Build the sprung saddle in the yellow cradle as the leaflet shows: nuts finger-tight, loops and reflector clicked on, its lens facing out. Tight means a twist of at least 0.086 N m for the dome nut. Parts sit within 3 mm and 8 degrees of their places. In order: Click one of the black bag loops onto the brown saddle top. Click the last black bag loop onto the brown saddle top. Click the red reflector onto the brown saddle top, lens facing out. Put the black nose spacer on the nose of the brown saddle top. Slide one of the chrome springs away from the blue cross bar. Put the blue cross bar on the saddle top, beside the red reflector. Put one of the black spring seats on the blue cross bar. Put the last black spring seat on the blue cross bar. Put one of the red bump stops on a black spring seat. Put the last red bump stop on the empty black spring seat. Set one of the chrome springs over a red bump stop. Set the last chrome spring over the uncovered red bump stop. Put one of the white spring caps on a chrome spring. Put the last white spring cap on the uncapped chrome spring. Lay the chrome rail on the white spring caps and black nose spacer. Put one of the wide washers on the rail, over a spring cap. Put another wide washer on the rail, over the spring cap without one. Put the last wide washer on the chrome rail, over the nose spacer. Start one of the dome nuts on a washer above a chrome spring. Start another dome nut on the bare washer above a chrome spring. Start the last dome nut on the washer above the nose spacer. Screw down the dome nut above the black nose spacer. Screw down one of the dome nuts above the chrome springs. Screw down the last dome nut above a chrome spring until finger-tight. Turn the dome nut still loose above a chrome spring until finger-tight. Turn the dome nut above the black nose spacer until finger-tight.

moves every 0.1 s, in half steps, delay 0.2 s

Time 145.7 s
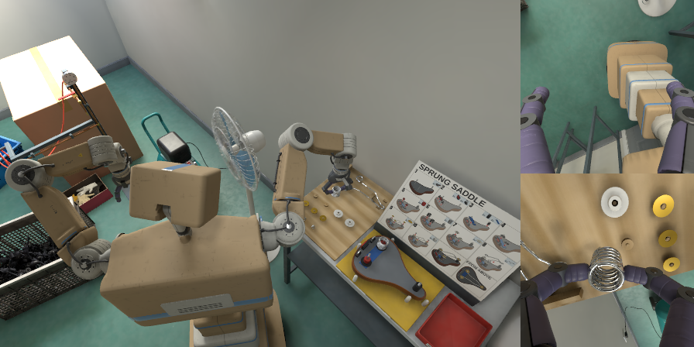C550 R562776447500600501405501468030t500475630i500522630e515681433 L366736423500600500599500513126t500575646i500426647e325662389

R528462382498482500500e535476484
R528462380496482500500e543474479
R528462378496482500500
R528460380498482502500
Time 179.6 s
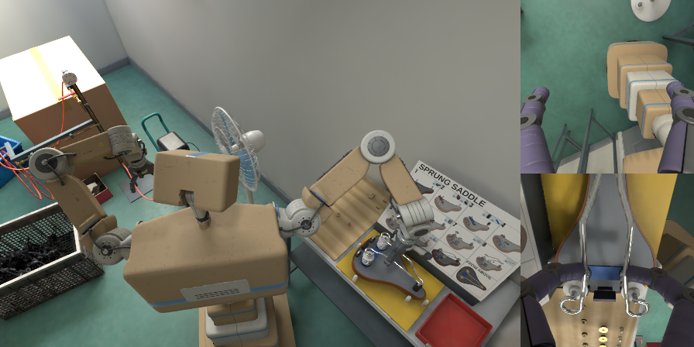C550 R598764369501600501424501435040t500470631i500526630e569665405 L378736433500600500599500513126t500575646i500426647e336662399

R500502496
R500504498
R500506498
R498506498
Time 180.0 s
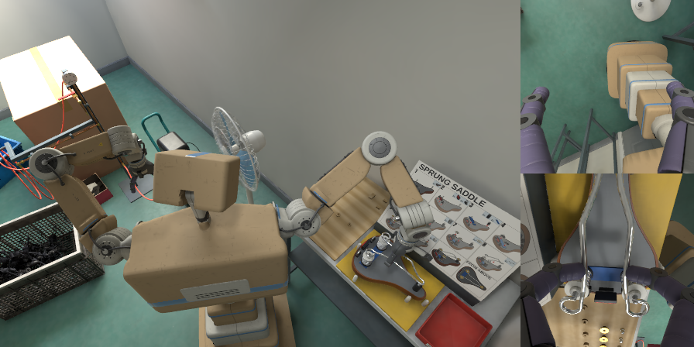C550 R599765369503600503424505435040t500470631i500526630e570665404 L378736433500600500599500513126t500575646i500426647e336662399

R498506496
R498506496
R498502498
hold
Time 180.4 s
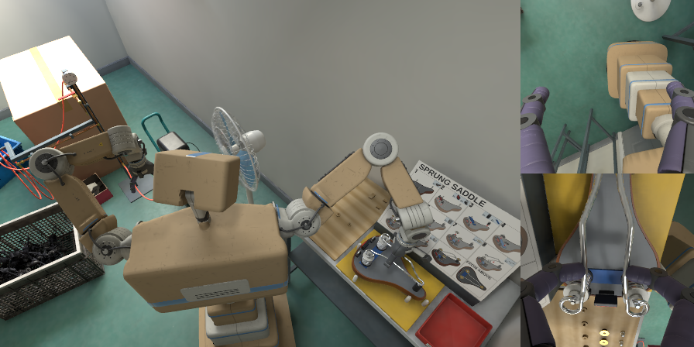C550 R599767369503600503424504435040t500470631i500526630e571666404 L378736433500600500599500513126t500575646i500426647e336662399

hold
R498504498
R498510498
R498512498
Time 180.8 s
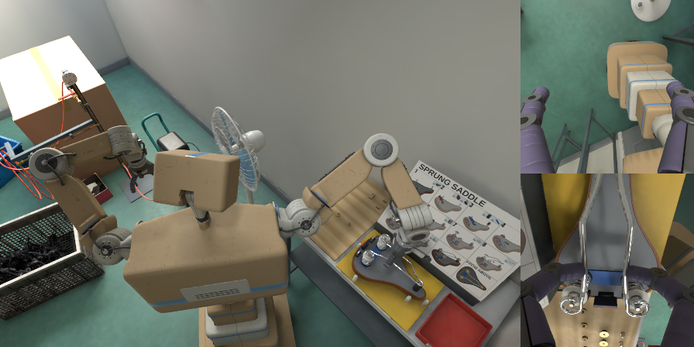C550 R599768369503600503424504435040t500470631i500526630e571666404 L378736433500600500599500513126t500575646i500426647e336662399

R500508498
hold
R498498498
hold
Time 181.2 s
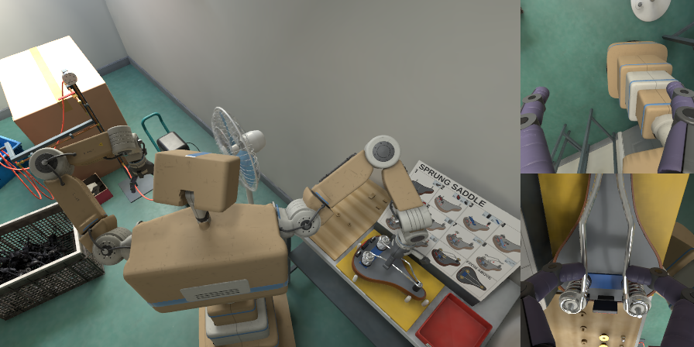C550 R599770369503600503424504435040t500470631i500526630e573668404 L378736433500600500599500513126t500575646i500426647e336662399

hold
R500498500t500512494i500482493
R502498500t500504498i500494498
Rt500499500i500501500
R500494500t500496500i500503500
R500478500t500495501i500505500
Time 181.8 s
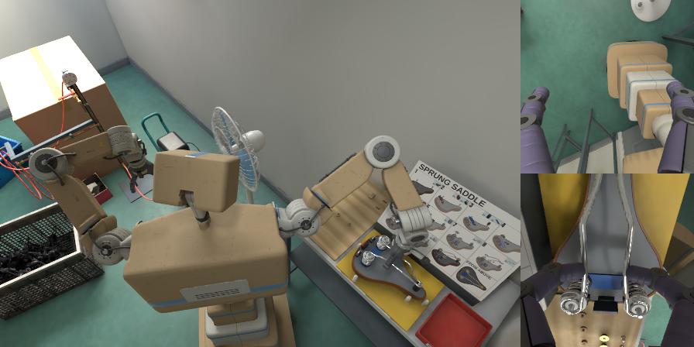C550 R599770369503600503424504435040t500470631i500527630e573668404 L378736433500600500599500513126t500575646i500426647e336662399

R496460500500500500500t500492506i500511509
R483452513500504500500t500495506
R468458530500508502500t500501503i500496499
R446486556500514502500t500510494i500495494
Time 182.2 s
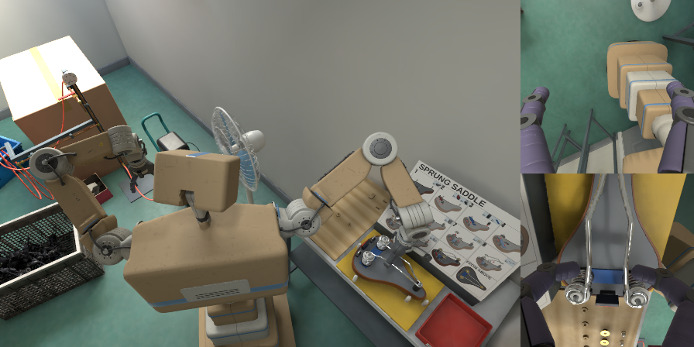C550 R599765370503600503424504435056t500463635i500535635e571666405 L378736433500600500599500513126t500575646i500426647e336662399

R429514577500520502500t500509493i500494493
R418528592500522502500t500505495i500498497
R414530594500524504500t500499498i500497499
R412530594500524504500i500497500
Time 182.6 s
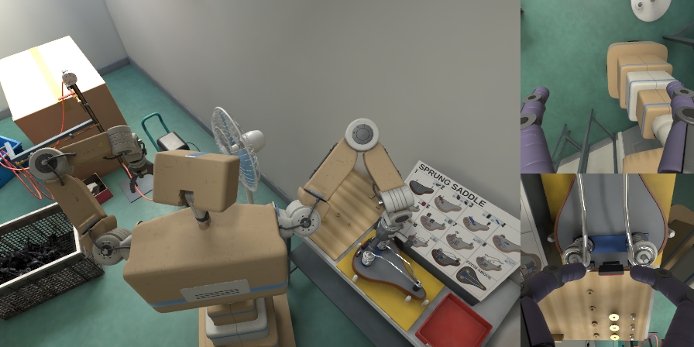C550 R589763381503600502418504443044t500470632i500531632e560662415 L378736433500600500599500513126t500575646i500426647e336662399

R414530594500524502500t500499500
R414530594500524502500t500502500e394522560
R414532594500524502500t500503500e385526550
R414530592500524504500
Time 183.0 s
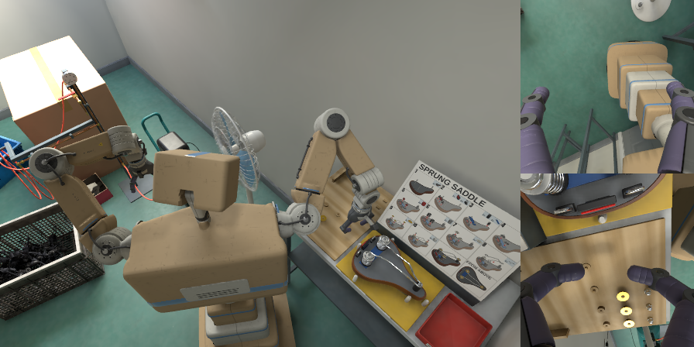C550 R569772404502600501409502460042t500469630i500528631e541665431 L378736433500600500599500513126t500575646i500426647e336662399

R422528586500522504500
R433532573502518502500
R450538556502514500500
R470546534502510502500
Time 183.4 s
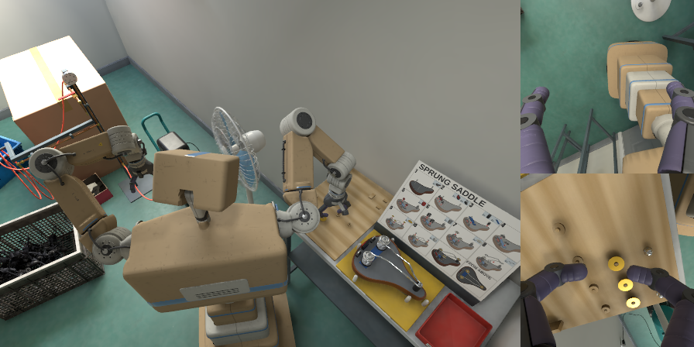C550 R552779424501600499403500475039t500472630i500527631e517672440 L377737433500600500599500513126t500575646i500426647e336662399

R485552517
R496542504
R500526498
R502512496
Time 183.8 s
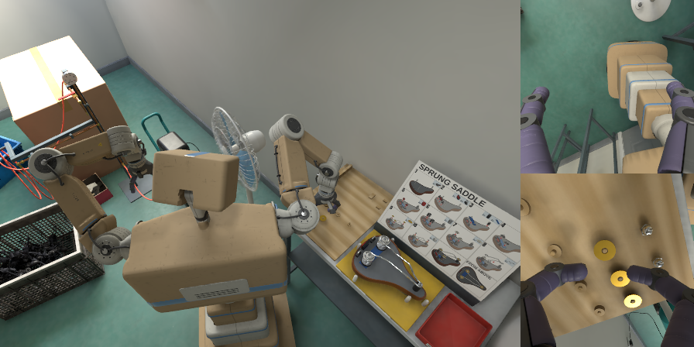C550 R546789431500600500402500481039t500472630i500527631e508681443 L377737433500600500599500513126t500575646i500426647e336662399

hold
hold
R500496498
R500498498500504500500
R502504498500516500500
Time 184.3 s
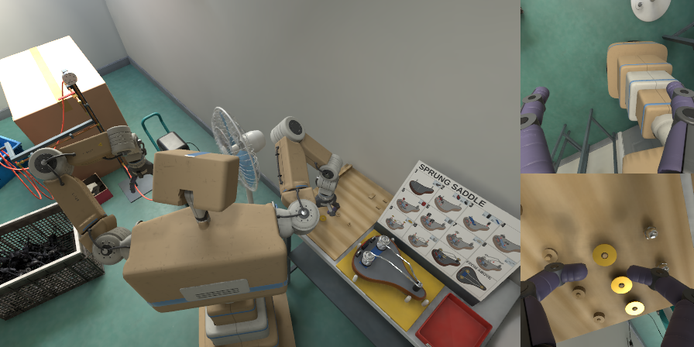C550 R546792431500600500402500481039t500472630i500527631e509685445 L377736433500600500599500513126t500575646i500426647e336662399

R504512496500528500500
R506520496500534500500
R506522496500532500500
R504520496500520500500
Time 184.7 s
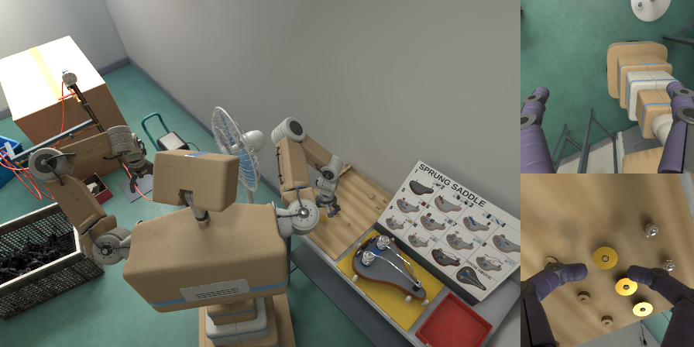C550 R546793431500600500400500491039t500472630i500527631e510686445 L377737433500600500599500513126t500575646i500426647e336662399

R500518498
R500510498
hold
hold
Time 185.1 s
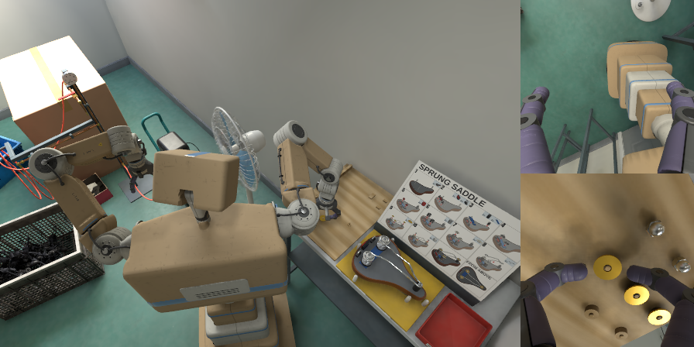C550 R547799430500600500400500507039t500472630i500527631e511691446 L377737433500600500599500513126t500575646i500426647e336662399

Rt500504500i500495500
hold
Rt500504500i500495500
Rt500503500i500495500
Ri500495500
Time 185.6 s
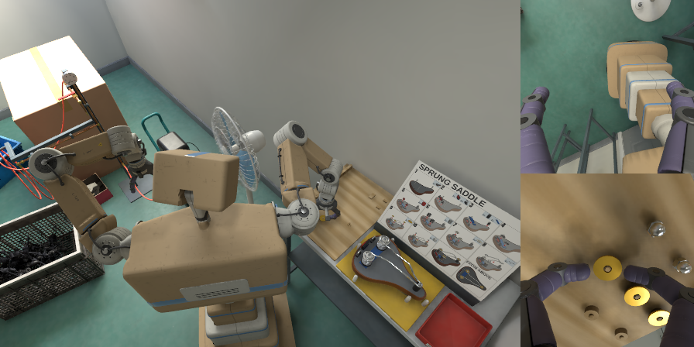C550 R547799430500600500400500507033t500475630i500524631e512691446 L377736433500600500599500513126t500575646i500426647e336662399

Rt500502500i500495500
Rt500503500i500495500
Rt500504500i500500499
Rt500500499i500497498
Rt500502498i500494497
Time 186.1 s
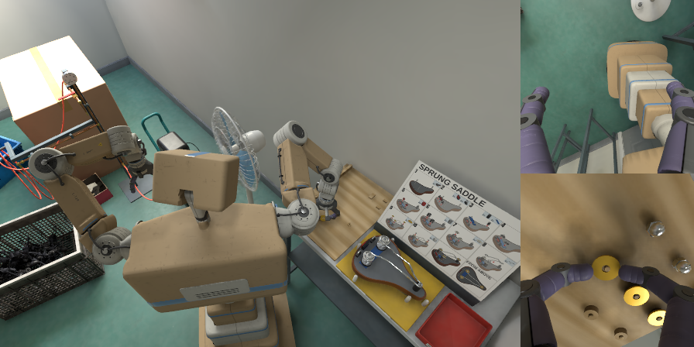C550 R547799430500600500400500507024t500478630i500519631e511691446 L377737433500600500599500513126t500575646i500426647e336662399

hold
Rt500504499i500493498
R500494498t500505498i500492497
R500492498i500491497
R500492498t500506497i500490496
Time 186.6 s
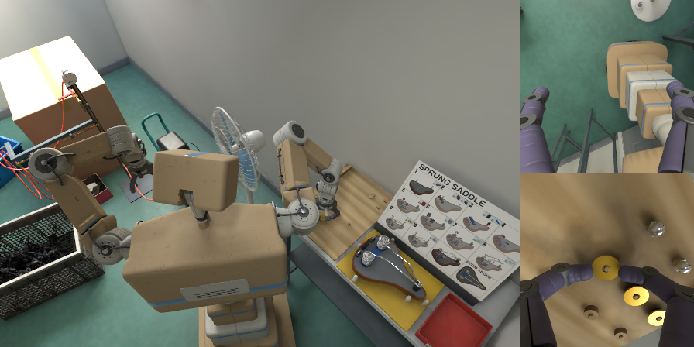C550 R547799430500600500400500507024t500478630i500519630e511691446 L377737433500600500599500513126t500575646i500426647e336662399

R500488498i500489495e498486498
R500486498e502484496
hold
hold
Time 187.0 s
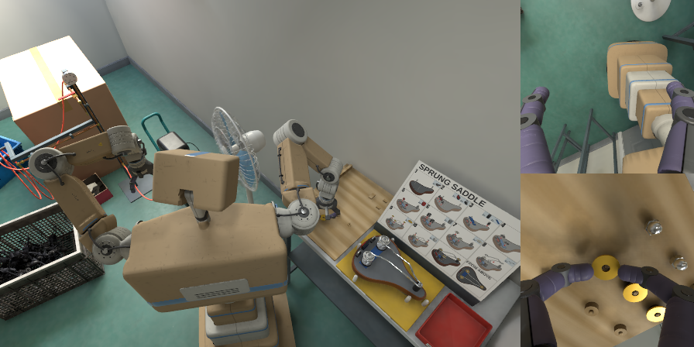C550 R547797430500600500400500507024t500478630i500518631e511689446 L377736433500600500599500513126t500575646i500426647e336662399

R500496498
hold
R502494498
R504476496
R509458489500496500500
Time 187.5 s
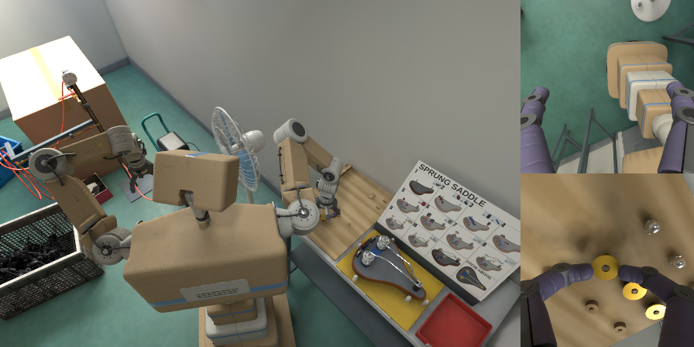C550 R547796430500600500400500507024t500478630i500518631e512688446 L377736433500600500599500513126t500575646i500426647e336663399

R528446474500486500500
R551440456500478500500
R574442439500468500500
R587444428500460500500
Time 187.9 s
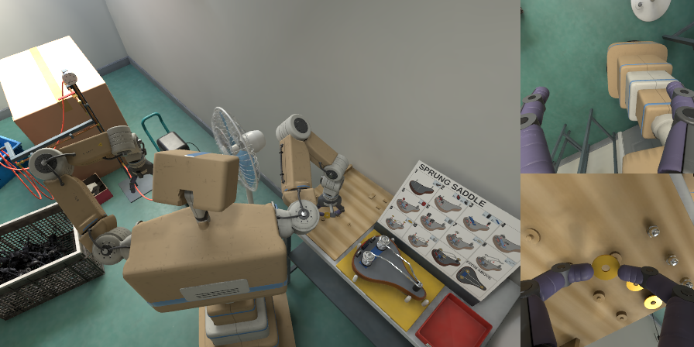C550 R551787427500600500400500500023t500478630i500518631e514682444 L377737433500600500599500513126t500575646i500426647e336663399

R591446424500458500500
R593446423498458500500
R593446421498456498500
R591446424500458498500
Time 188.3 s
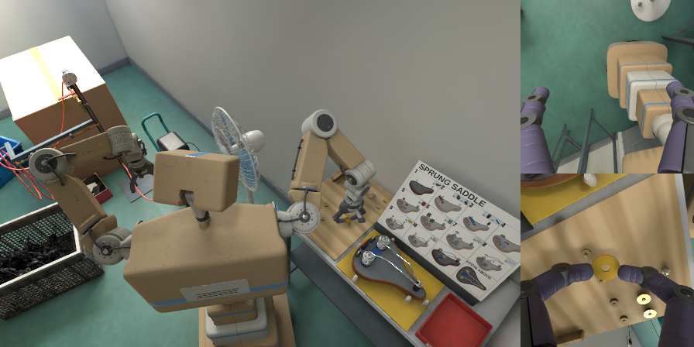C550 R569776412500600501404500473023t500478630i500518631e534672438 L378736433500600500599500513126t500575646i500426647e336663399

R585448428500460500500e568474445
R576456435498464500500
R561482448498472498500
R544508463500480498500
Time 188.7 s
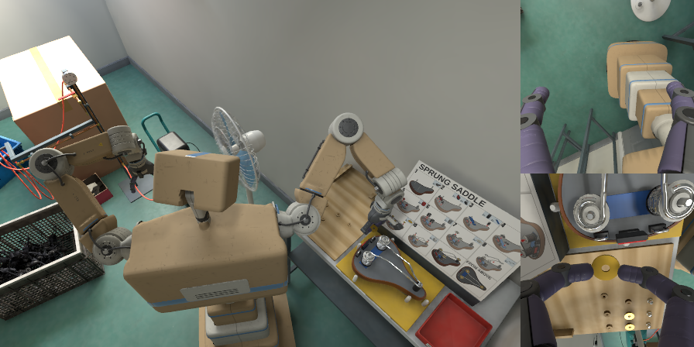C550 R588765396499600501416500445023t500478630i500518631e551666426 L378736433500600500599500513126t500575646i500426647e336663399

R523522478500488498500
R507520491
R500512498
hold
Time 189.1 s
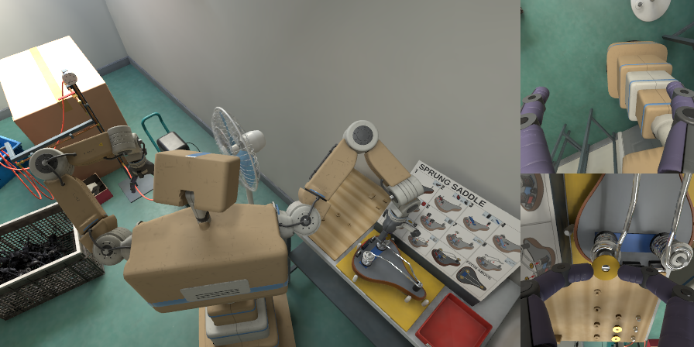C550 R596767390499600500424499435023t500478630i500518631e561668420 L378736433500600500599500513126t500575646i500426647e336663399

hold
hold
R496498498
hold
R496500498
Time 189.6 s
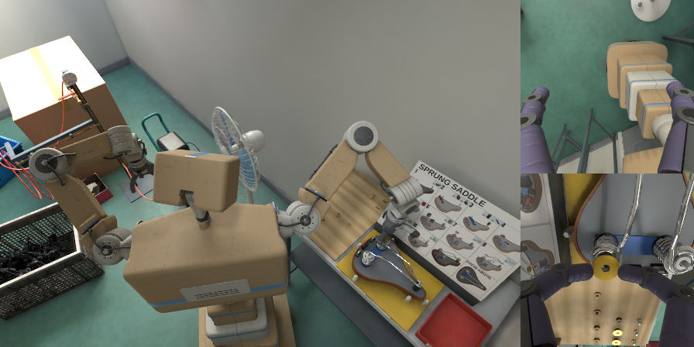C550 R596768390500600500424500435023t500478630i500518631e561669420 L378736433500600500599500513126t500575646i500426647e336663399

R498504498
R498506496
R500506496
R500508498
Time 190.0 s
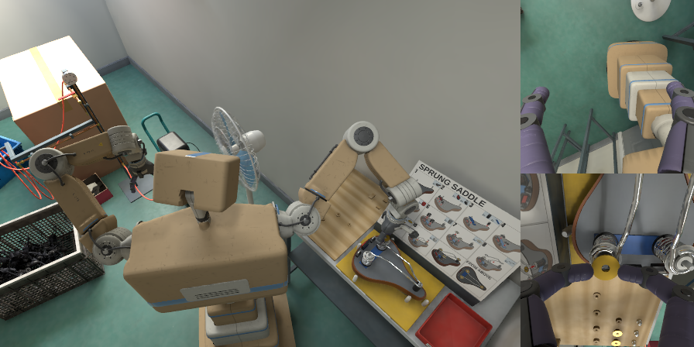C550 R596770390500600500424500435023t500478630i500518631e562670420 L378736433500600500599500513126t500575646i500426647e336663399

R498508498
hold
hold
hold
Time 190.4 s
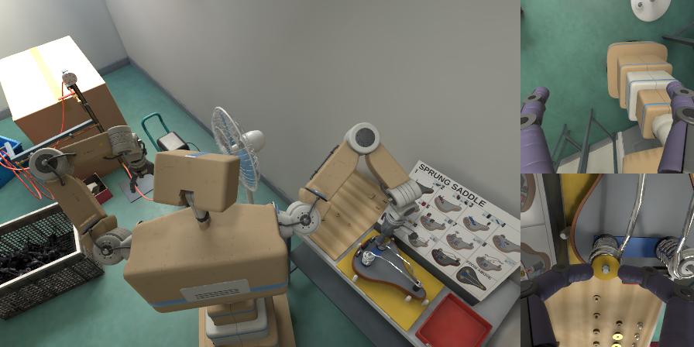C550 R596772390500600500424500435023t500478630i500518631e563671420 L378736433500600500599500513126t500575646i500426647e336663399

R500496498t500503499i500495498
R502498500t500501500i500499500
Rt500498500i500502500
R500494500t500495500i500504500
R496476500i500507500
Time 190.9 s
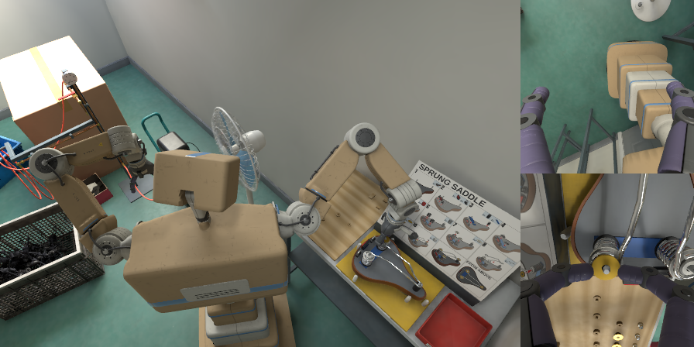C550 R596772390500600500424500435024t500478630i500519631e563671420 L378736433500600500599500513126t500575646i500426647e336663399

R490458507500498500500i500506500
R474460532500492500500t500498500i500505500
R456474559502486500500
R436492587500482500500
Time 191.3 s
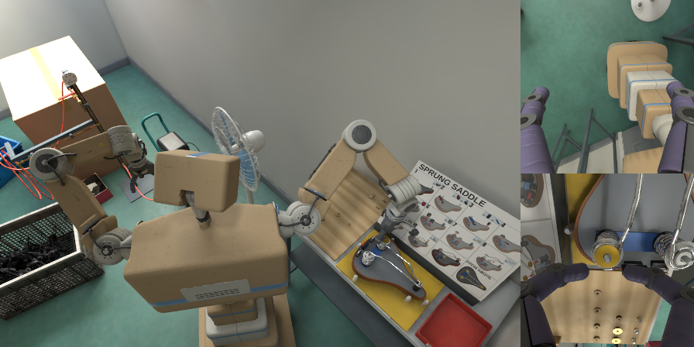C550 R595767392500600500425500434035t500473630i500525631e560669421 L378736433500600500599500513126t500575646i500426647e336663399

R425506601500478500500
R418512612500476502500e395504549
R419512610500476502500e398506537
R418512612502476500500
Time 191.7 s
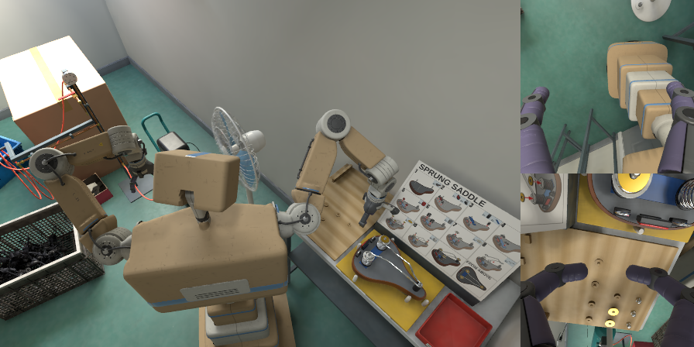C550 R582766411501600500435500424038t500472630i500527631e543667432 L378737433500600500599500513126t500575646i500426647e337663399

R419512610502476500500
R418514612502476502500
R419514610502476502500
R425512603502478500500
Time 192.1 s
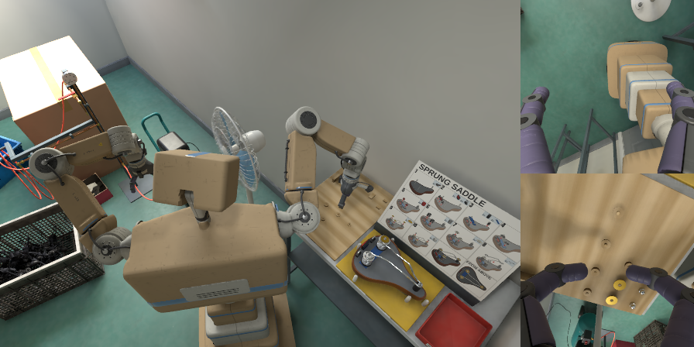C550 R565769436501600499450500414038t500472630i500527631e521669439 L378736433500600500599500513126t500575646i500426647e337662399

R436512589502480500500e456512501
R451526568502484502500e476524508
R471538542502490502500e493532513
R487538521
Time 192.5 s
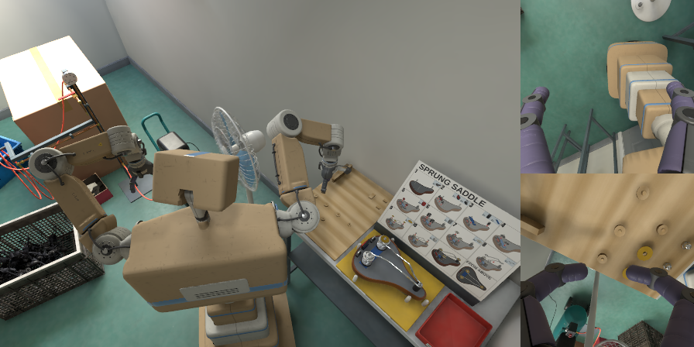C550 R549773457501600499464500407038t500472630i500527631e506673440 L377737433500600500599500513126t500575646i500426647e336662399

R496526506
R500512498
hold
hold
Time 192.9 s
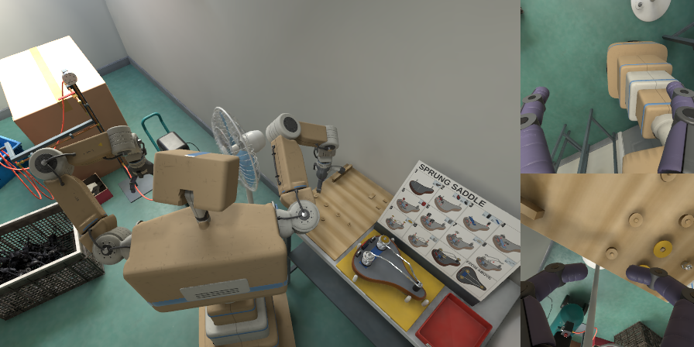C550 R547781461500600499467499406038t500472630i500527631e505679442 L377736433500600500599500513126t500575646i500426647e336663399

hold
hold
R502498498
hold
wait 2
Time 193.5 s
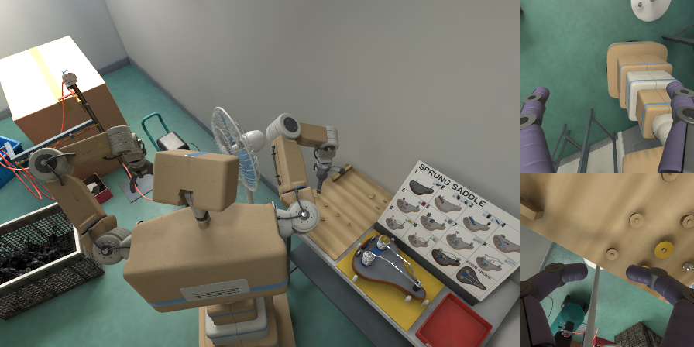C550 R547781461500600500467500406038t500472630i500527631e505680442 L377737433500600500599500513126t500575646i500426647e336663399

B496502500
B486509500
R500494494 B473517500
B464523500
R495492490 B463523500
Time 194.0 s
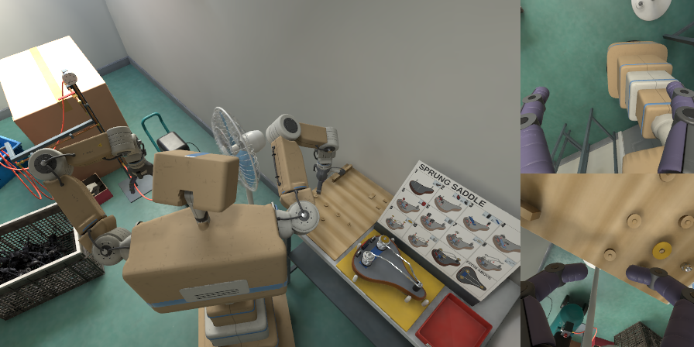C550 R547781460500600500467500406038t500472630i500527631e504680440 L377737432500600499599500513126t500575646i500426647e335663396

B468520500
B481512500
hold
hold
